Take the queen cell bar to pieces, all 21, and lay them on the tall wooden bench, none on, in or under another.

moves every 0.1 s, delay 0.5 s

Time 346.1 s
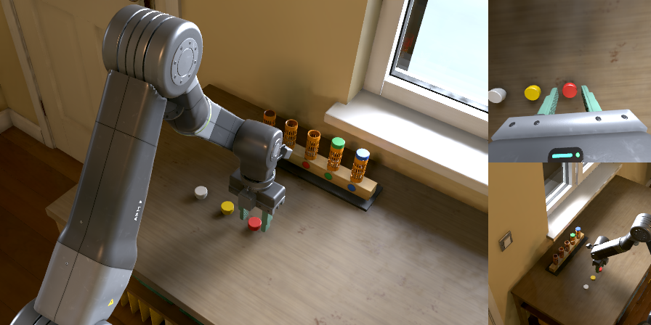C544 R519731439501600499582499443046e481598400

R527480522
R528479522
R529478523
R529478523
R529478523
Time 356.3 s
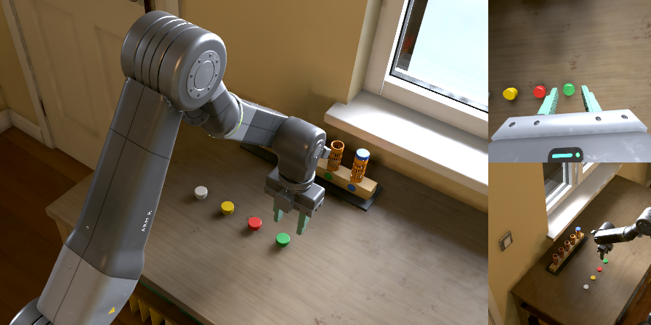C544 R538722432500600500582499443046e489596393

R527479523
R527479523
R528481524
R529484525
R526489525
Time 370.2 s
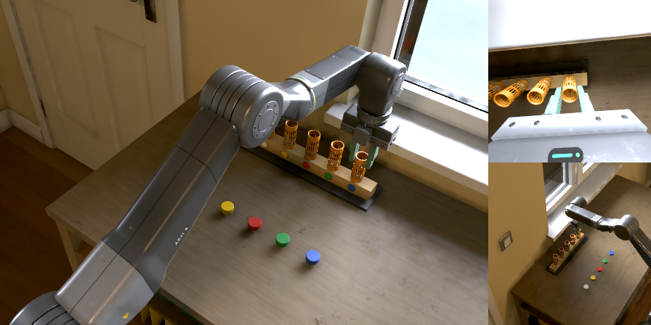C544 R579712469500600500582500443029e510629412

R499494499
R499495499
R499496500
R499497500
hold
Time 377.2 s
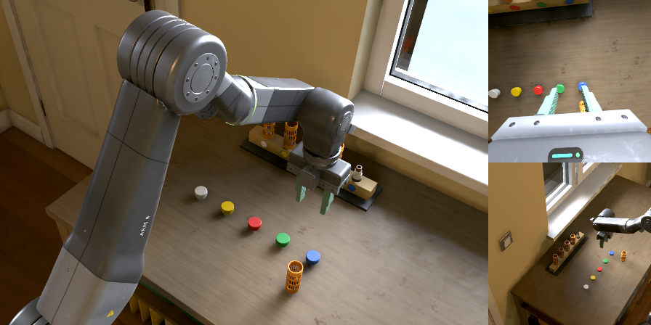C544 R548707434501600499582499443046e489593387

R513495539
R513497536
R513498531
R513500526
R511501521
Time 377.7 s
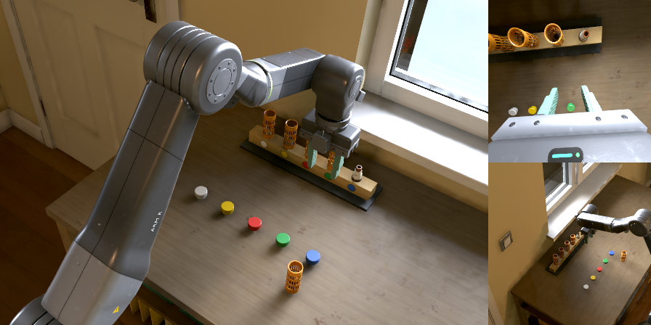C544 R556705457501600499582499443046e494603400

R509504516
R506509511
R503514506
R501515502
R500514500
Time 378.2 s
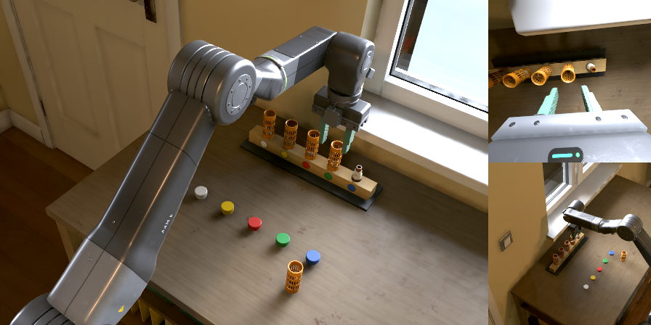C544 R563704474501600499582499443046e499617411

R500511498
R500507498
hold
hold
hold
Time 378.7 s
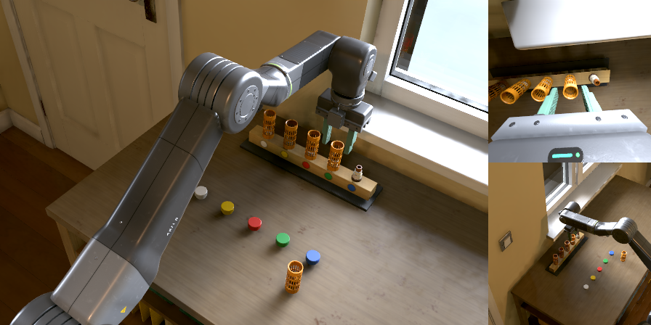C544 R566710479501600499582499443046e502625416

hold
R500499499500500500495
hold
R500499499
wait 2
R499499499500500500495
hold
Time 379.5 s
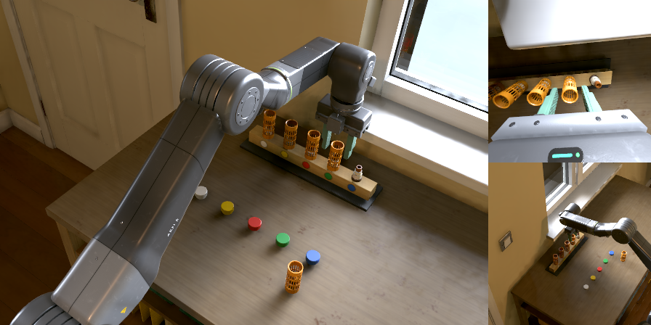C544 R566713478501600500582499443046e503626416

R500499499500500500495
hold
R499499499500500500495
hold
hold
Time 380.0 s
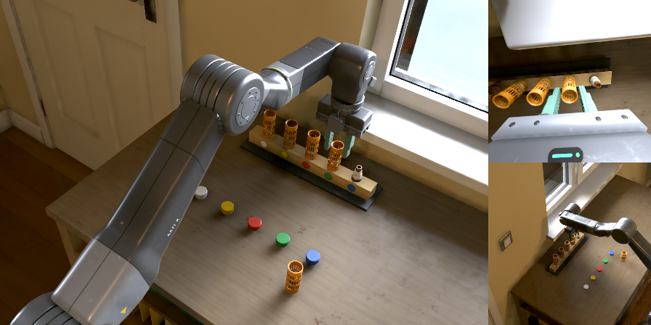C544 R566713478501600499582499443036e503627416

hold
R500499499500500500495
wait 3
R499498498
R499496498
R500495499
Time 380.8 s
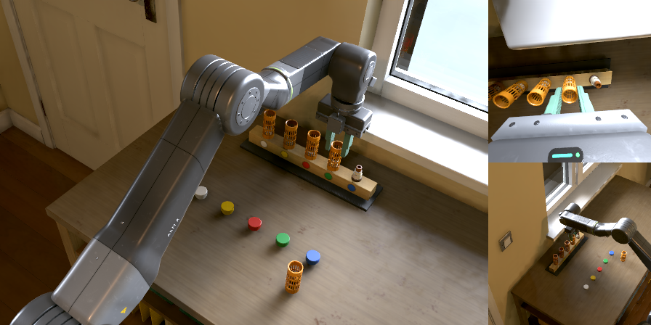C544 R566713478501600500582499443029e503627416

R500495499
R500495499
R499495499
R499495499
R499495499
R500495500
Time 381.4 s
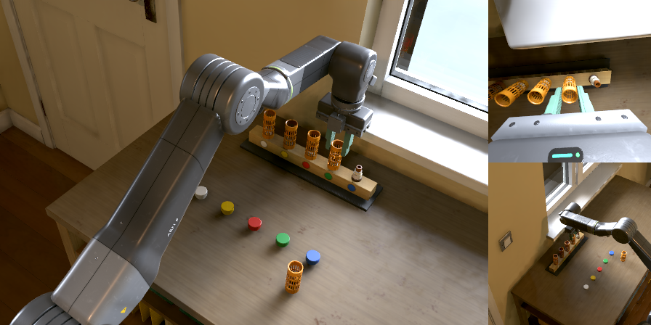C544 R566712478501600500582499443029e503626416

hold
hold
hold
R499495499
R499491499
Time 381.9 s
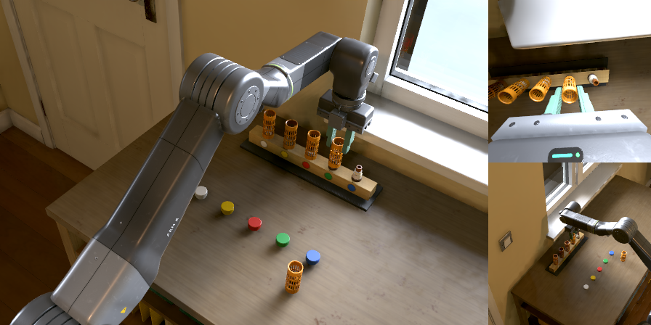C544 R566709478501600499582499443029e502625416

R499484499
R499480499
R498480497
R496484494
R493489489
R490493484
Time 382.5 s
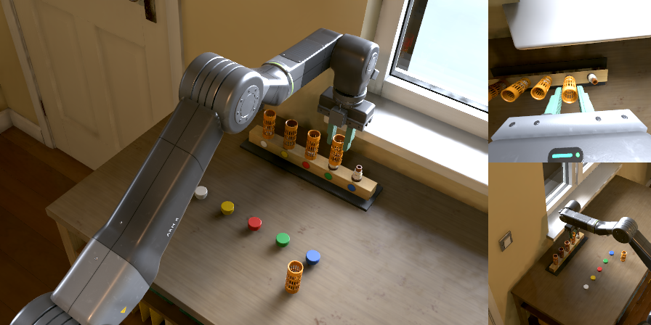C544 R566707478501600499582499443029e502625415

R486497478
R482500473
R479503468
R477506465
R476508463
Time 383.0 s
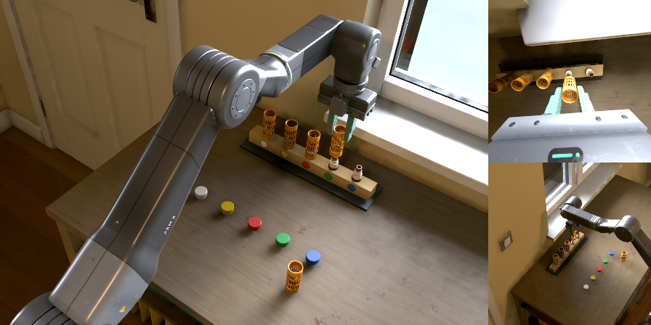C544 R565699476501600500582499443029e500619412

R476508463
R477508464
R476508464
R476508465
R476508465
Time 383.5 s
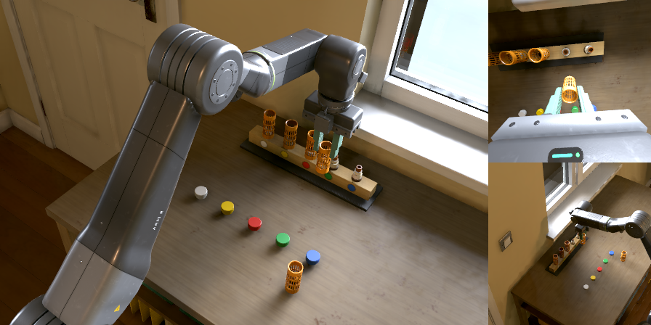C544 R555700461501600500582499443029e493605402

R477509464
R477510463
R477510464
R478510466
R481510468
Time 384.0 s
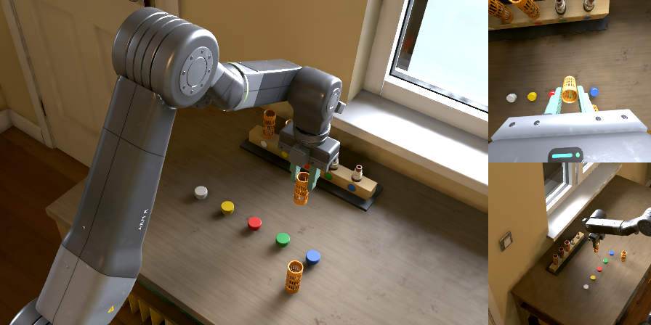C544 R542705442501600500582499443029e485593391

R483509471
R486511477
R489513482
R492516489
R495516494
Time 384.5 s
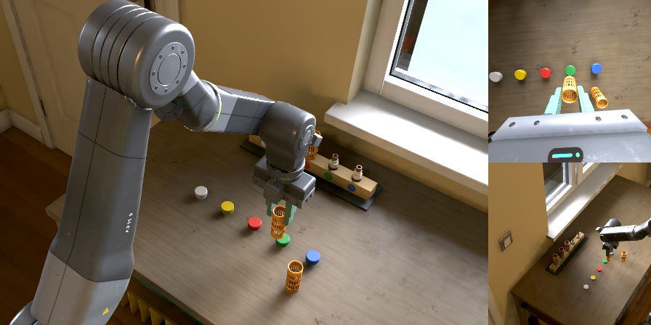C544 R530710424501600500582499443029e479586382

R498513497
R499509498
R500505499
R500503500
hold
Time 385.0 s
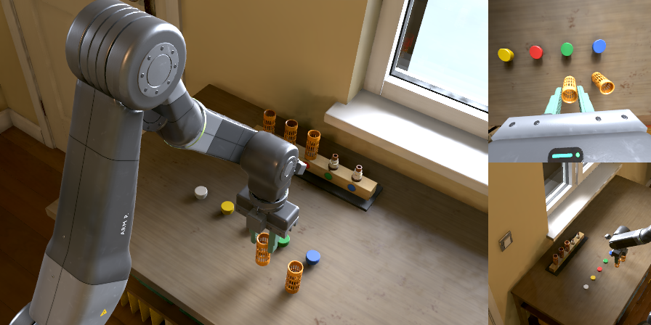C544 R523717413501600500582499443029e478585379

hold
hold
R500499499500500500517
hold
hold
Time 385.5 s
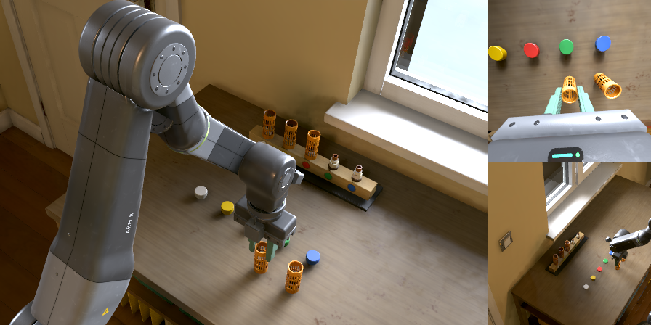C544 R523722412501600499582499443029e480587382

hold
hold
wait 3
R499496499
R499491499
R499484499
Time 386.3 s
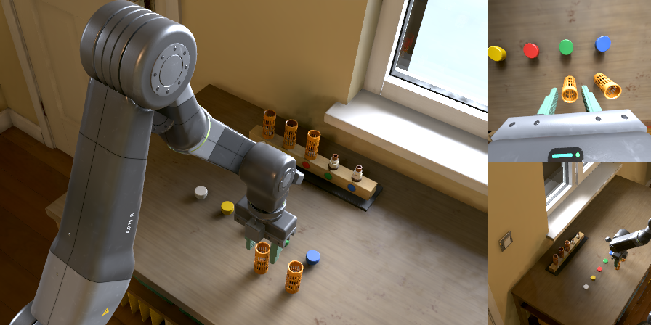C544 R523722412501600499582499443046e480587382

R500479499
R501479502
R502482506
R504487513
R506491519
R509493527
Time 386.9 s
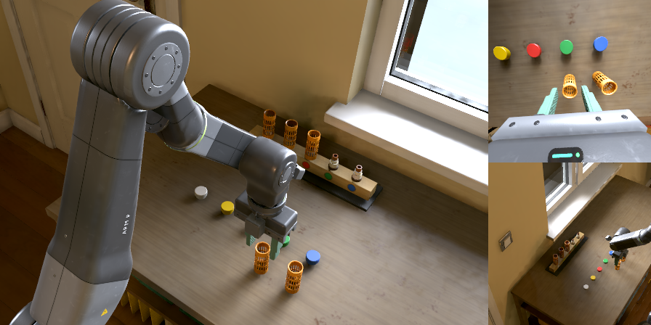C544 R523718412501600499582499443046e478585380

R511494534
R513495539
R513495540
R513495541
R513494541
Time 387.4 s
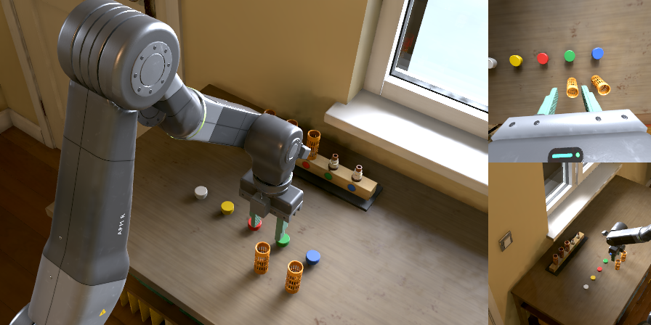C544 R525710419501600499582499443046e476584378

R514495540
R515495539
R515496539
R515495539
R515495540
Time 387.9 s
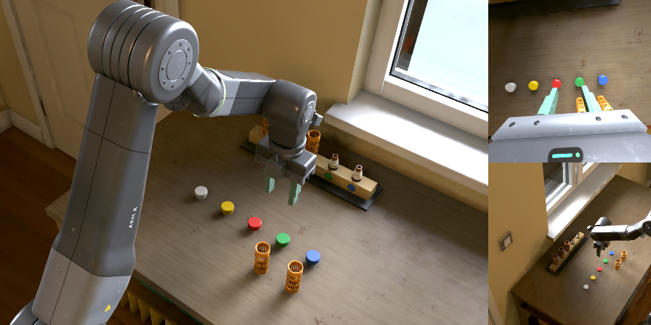C544 R533707440501600499582499443046e480590388

R515496540
R514497538
R514497535
R513498531
R513499526
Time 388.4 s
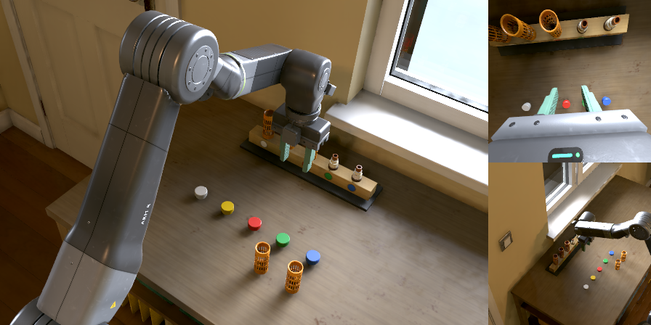C544 R541705462501600499582499443046e486600401

R511501520
R509503515
R506509510
R504514505
R502515502
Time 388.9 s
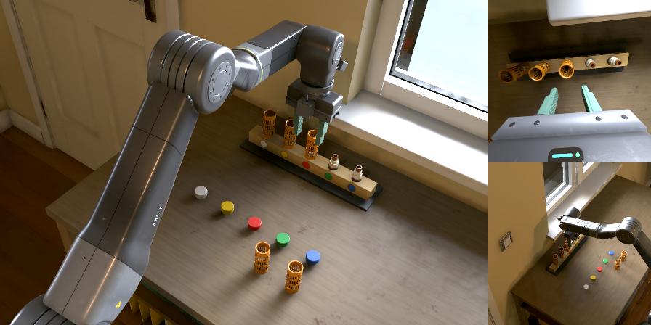C544 R549704481501600499582499443046e492614413

R500513500
R499510499
R499506499
hold
R499500499
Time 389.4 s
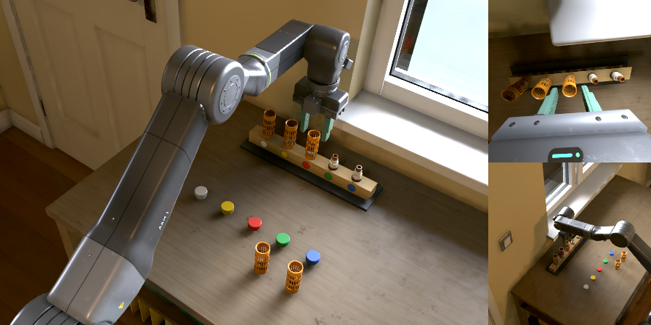C544 R554709487501600499582499443046e495624419

hold
hold
R500499499500500500495
hold
hold
hold
